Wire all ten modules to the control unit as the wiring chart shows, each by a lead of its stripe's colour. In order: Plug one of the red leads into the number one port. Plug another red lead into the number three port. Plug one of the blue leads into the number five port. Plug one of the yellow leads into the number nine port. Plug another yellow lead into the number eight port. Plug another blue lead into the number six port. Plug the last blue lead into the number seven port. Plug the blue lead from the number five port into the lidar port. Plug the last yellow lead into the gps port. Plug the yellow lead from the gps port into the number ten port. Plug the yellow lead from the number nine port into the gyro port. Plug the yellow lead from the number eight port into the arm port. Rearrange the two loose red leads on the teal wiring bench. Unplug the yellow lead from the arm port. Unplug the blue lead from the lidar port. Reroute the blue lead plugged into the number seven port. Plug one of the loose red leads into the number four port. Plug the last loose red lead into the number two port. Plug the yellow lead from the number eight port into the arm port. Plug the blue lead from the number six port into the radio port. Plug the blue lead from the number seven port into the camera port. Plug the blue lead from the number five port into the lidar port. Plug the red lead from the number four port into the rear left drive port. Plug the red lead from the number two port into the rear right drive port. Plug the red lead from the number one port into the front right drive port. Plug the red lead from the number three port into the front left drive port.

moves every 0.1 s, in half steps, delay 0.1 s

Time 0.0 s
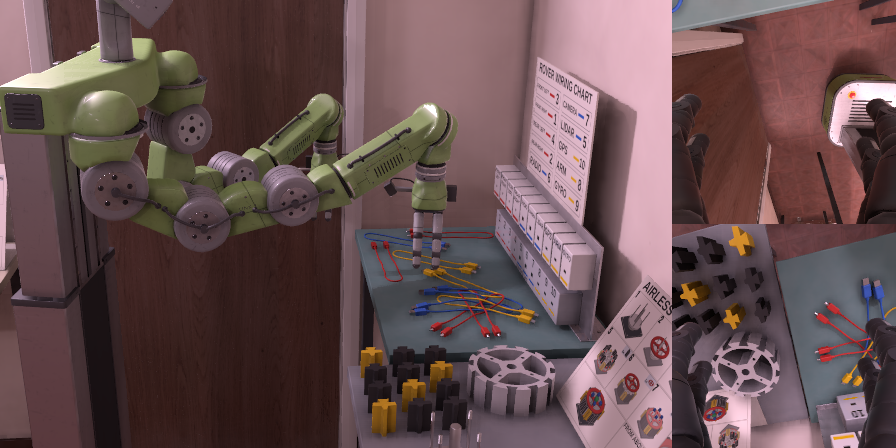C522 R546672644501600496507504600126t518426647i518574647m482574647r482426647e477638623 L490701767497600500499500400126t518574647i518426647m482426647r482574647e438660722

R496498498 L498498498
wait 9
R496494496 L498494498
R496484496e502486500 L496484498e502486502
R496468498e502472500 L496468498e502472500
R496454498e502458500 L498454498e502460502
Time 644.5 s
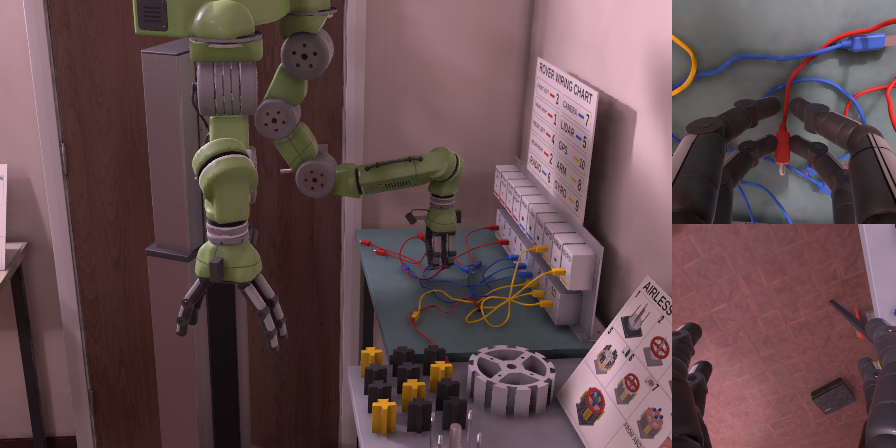C522 R459658532496600500597504475126t518426647i518574647m482574647r482426647e452623605 L566725738503600501472500596005t518511647i518490646m482488647r482511647e488666741

L498530506500500500500
L498526504
L498522504
L498518504r500493497
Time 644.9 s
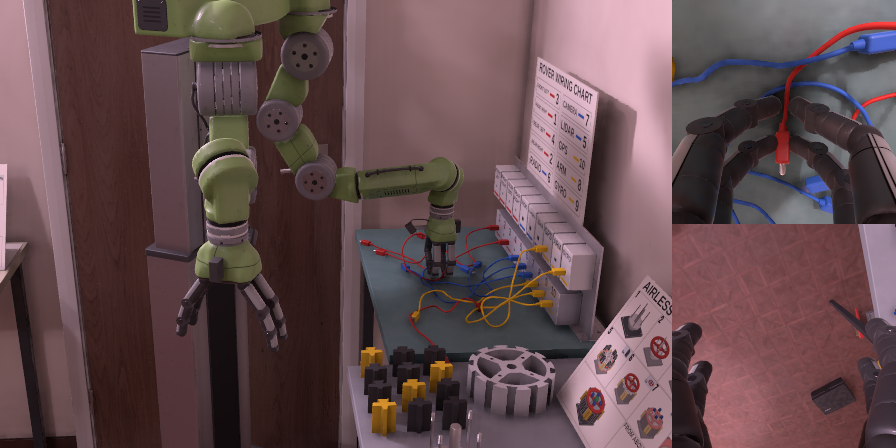C522 R459659532496600500597504475126t518426647i518574647m482574647r482426647e452623605 L566732739503600501472500596005t518511647i518490646m482489646r482511647e488667742

L498514504
L498508502m500507498
L500504502
Lr500495498
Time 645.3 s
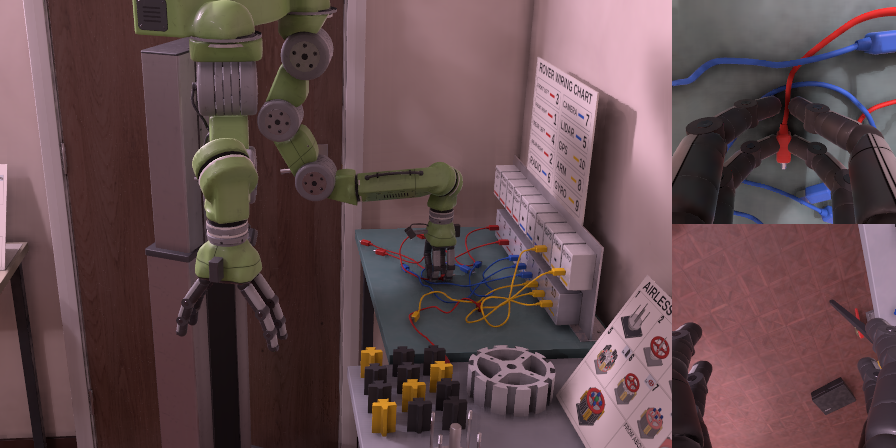C522 R459658532496600500597504475126t518426647i518574647m482574647r482426647e452623605 L566734739503600501472500596005t518511647i518490646m482491646r482510646e488668742

Lm500505499
L498500502
Lm500504499r500496498
hold
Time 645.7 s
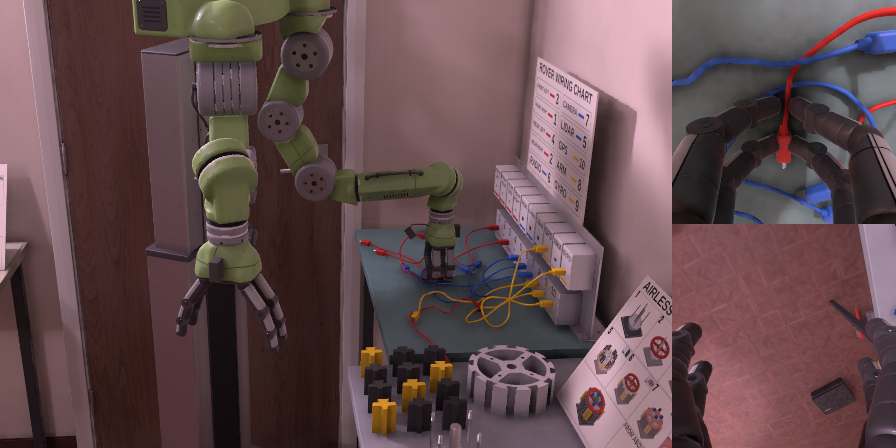C522 R459659532496600500597504475126t518426647i518574647m482574647r482426647e452623605 L566734739503600501472500596005t518511647i518490646m482491647r482510646e488668742

Lm500503499r500496499
Lt500506500i500494500m500496499r500503499
Li500493500m500494499r500505499
Lt500505500m500493499r500506499
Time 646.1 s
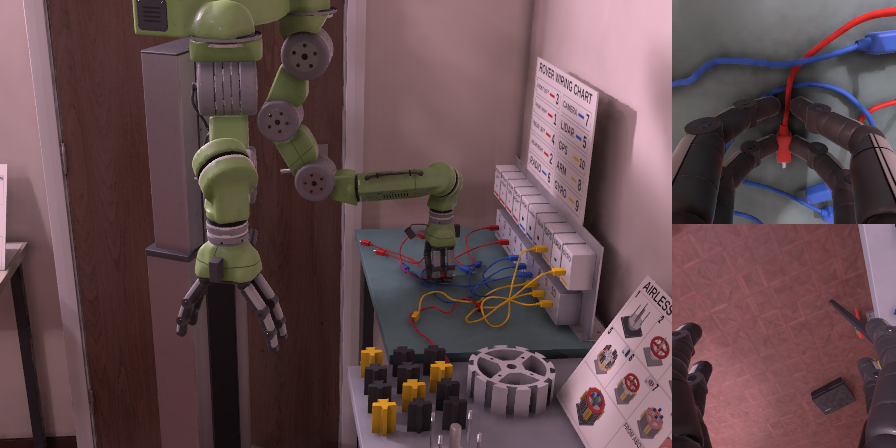C522 R459659532496600500597504475126t518426647i518574647m482574647r482426647e452623605 L566734739503600501472500596012t518515647i518486646m482488646r482512645e488668742

Lt500503500r500505501
Lt500503500m500497501
Lm500498501
Lt500501500r500501501
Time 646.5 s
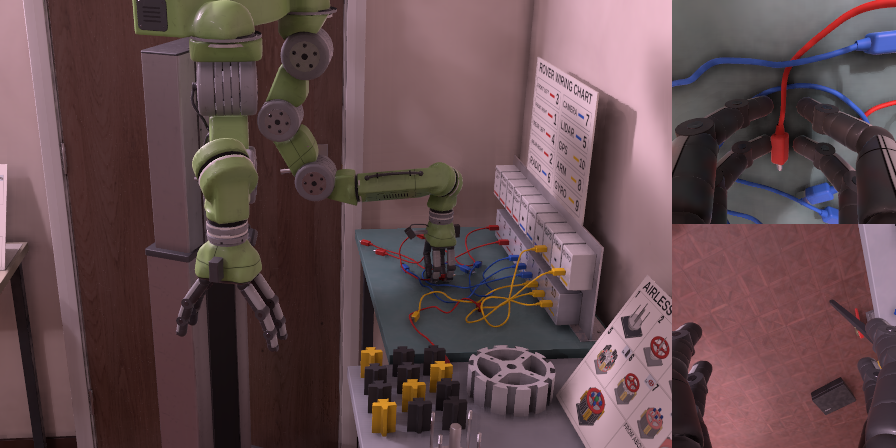C522 R459659532496600500597504475126t518426647i518574647m482574647r482426647e452623605 L566734739503600501472500596019t518518646i518483646m482483646r482516646e488668742

Lt500499500
hold
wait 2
L496502498t500497500i500502500m500503500r500497500
L492502496t500495500i500504500m500504500r500495500
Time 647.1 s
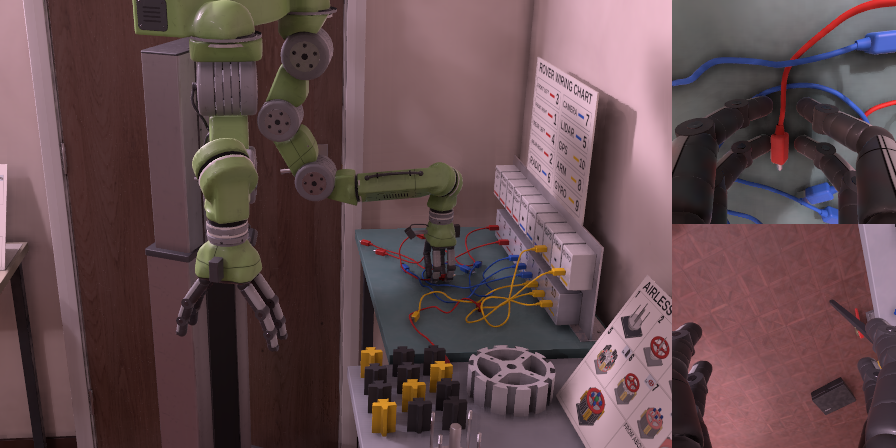C522 R459658532496600500597504475126t518426647i518574647m482574647r482426647e452623605 L566734739503600501472500596018t518517646i518483646m482483646r482517647e487668742

L492502496m500504500r500495500
Lt500496500i500504500m500504500r500495500
Lt500496500i500504500m500505500r500495500
Lt500496498i500506498m500507497r500492497
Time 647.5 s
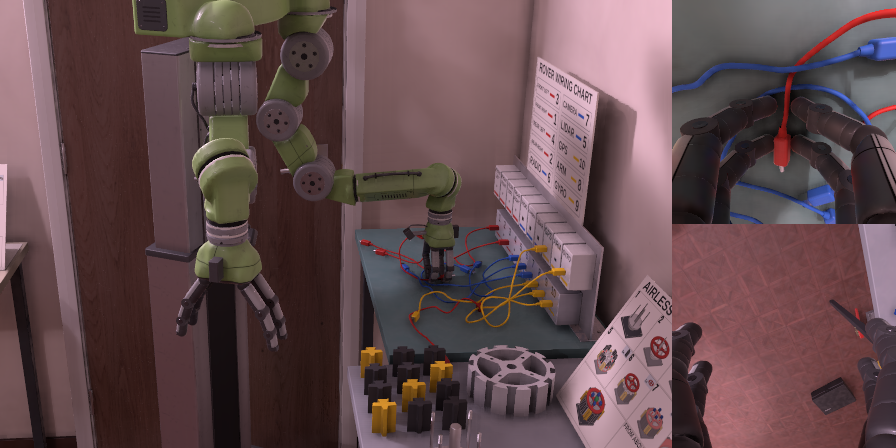C522 R459659532496600500597504475126t518426647i518574647m482574647r482426647e452623605 L565734738503600501472500596008t518512646i518487646m482486647r482514647e487668742

Lt500484492i500523489m500524488r500475487
Lt500475485i500535477m500537476r500461475
Lm500537477
Lr500462476
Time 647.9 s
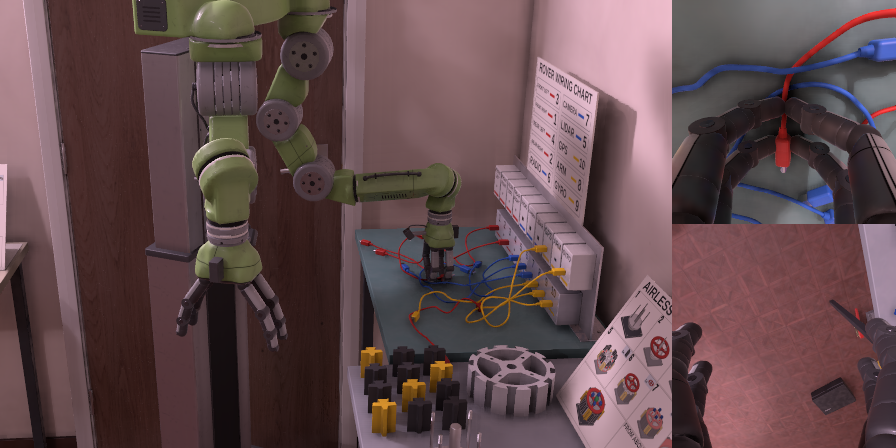C522 R459659532496600500597504475126t518426647i518574647m482574647r482426647e452623605 L565735738503600501472500596000t518507644i518494644m482489645r482511646e487668742

Lt500479488i500529481m500535479r500463477
Lt500480488m500533479r500464478
Lt500481489i500527483m500533481r500465479
Lm500532481r500466480
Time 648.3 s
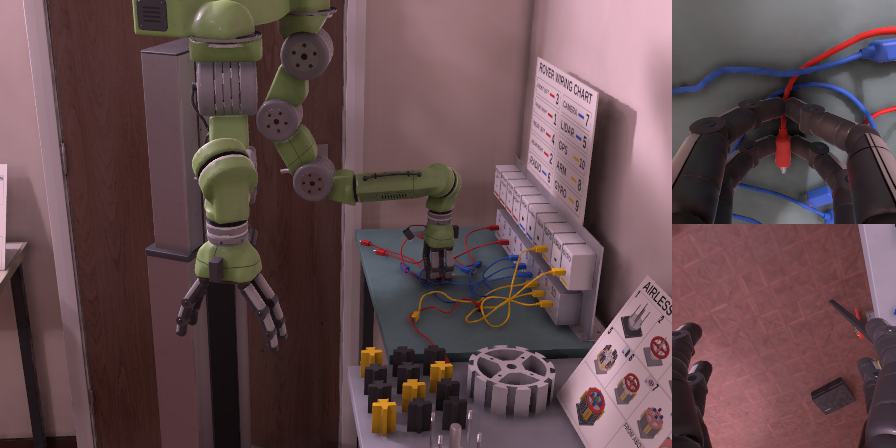C522 R459658532496600500597504475126t518426647i518574647m482574647r482426647e452623605 L565735738503600501472500596000t518506644i518494644m482490645r482511646e487668742

Lt500482490i500526484m500531482
Lr500467481
Li500525484
Li500525485m500530483r500468482
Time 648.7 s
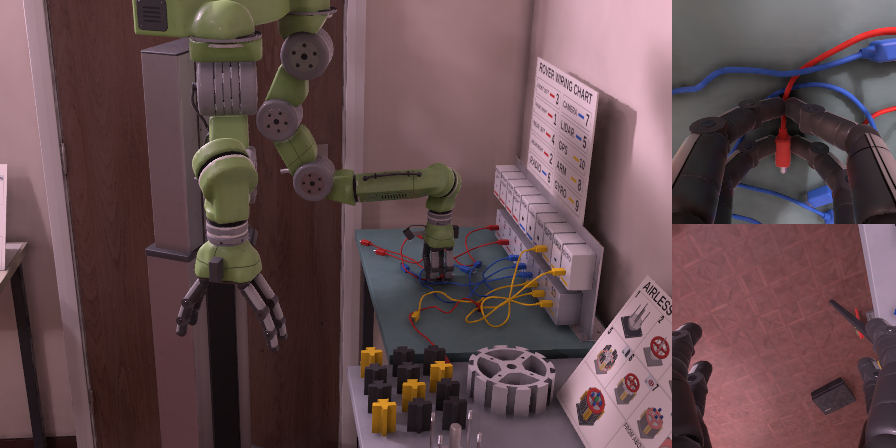C522 R459659532496600500597504475126t518426647i518574647m482574647r482426647e452623605 L565735738503600501472500596000t518506644i518494644m482490645r482511646e487668742

L498498502t500483490
L500492502i500524485
L504482502t500483491m500529484
L506466504r500469482
L512456508i500524486
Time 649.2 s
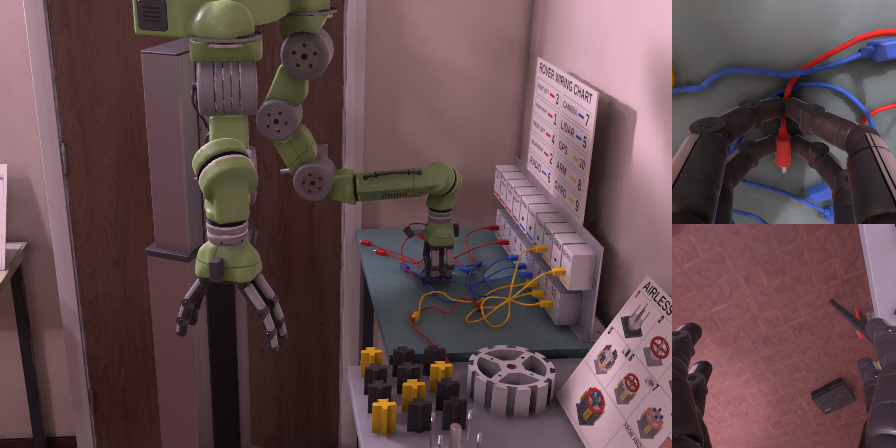C522 R459658532496600500597504475126t518426647i518574647m482574647r482426647e452623605 L565732738503600501472500596000t518506644i518494644m482490645r482511646e487667742

L528450519498502500500t500484491r500469483
L541452535494504500500i500523486m500528485r500470483
L551464549492506502500t500485492i500522487r500470484
L555476555494508502500m500527486r500471484
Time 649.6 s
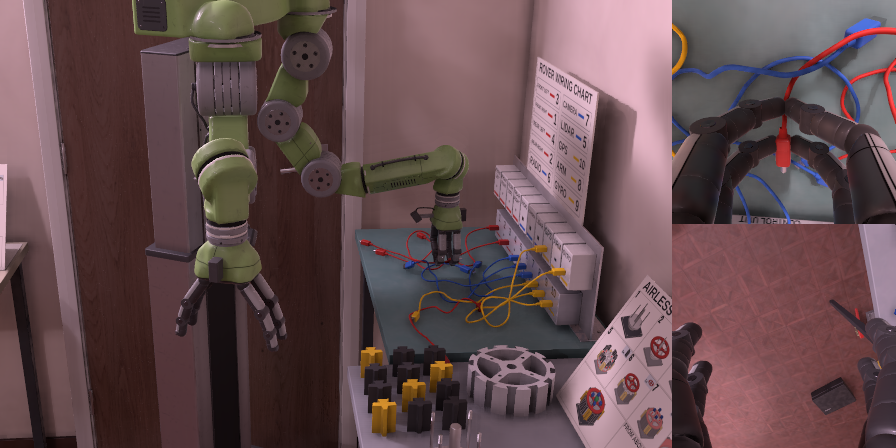C522 R459659532496600500597504475126t518426647i518574647m482574647r482426647e452623605 L572722743503600498474503597000t518506645i518494644m482490645r482511646e496665742

L557480557494510500500
L557486557494510500500i500521488r500471485
L557492555494508500500t500486492m500526486r500472485
L555498549494506500500m500526487
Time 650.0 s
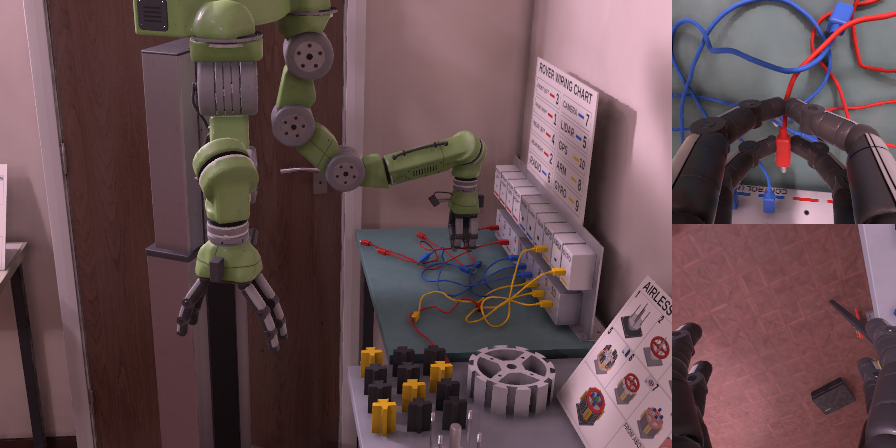C522 R460658532496600500597504475126t518426647i518574647m482574647r482426647e452623605 L585719754501600493481507598000t518506645i518494644m482490645r482511647e510661746

L551506539496504500500t500486493m500525487
L545516527498504500500
L534522515i500520489
L526522508r500473486
